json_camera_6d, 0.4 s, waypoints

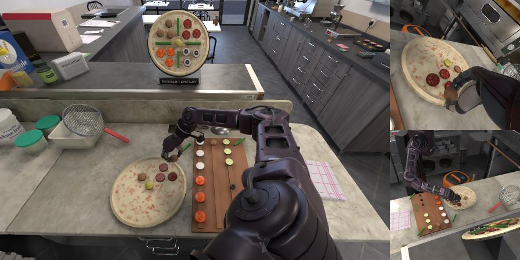R -88 112 690, 0 71 70, -90 31 -31, 28, tips 13 19 104, 20 60 105, 5 60 105, -9 35 47, -18 35 43. Base. Head -48 44. Camera 631, 0 -71 -70
{"arm": {"position": [-0.088, 0.112, 0.690], "rotation": [0.441, 0.628, -0.642, -0.898, 0.310, -0.314], "gripper": 0.028, "thumb": [0.013, 0.019, 0.104], "index": [0.020, 0.060, 0.105], "middle": [0.005, 0.060, 0.105], "ring": [-0.009, 0.035, 0.047], "little": [-0.018, 0.035, 0.043]}, "base": [0.000, 0.000, 0.000], "head": [-0.843, 0.775]}

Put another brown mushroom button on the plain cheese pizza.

{"arm": {"position": [-0.184, 0.133, 0.669], "rotation": [0.498, 0.607, -0.619, -0.867, 0.344, -0.359], "gripper": 0.014, "thumb": [0.014, 0.030, 0.102], "index": [0.019, 0.052, 0.104], "middle": [0.005, 0.053, 0.103], "ring": [-0.009, 0.035, 0.047], "little": [-0.018, 0.035, 0.043]}, "base": [0.000, 0.000, 0.000], "head": [-0.843, 0.775]}
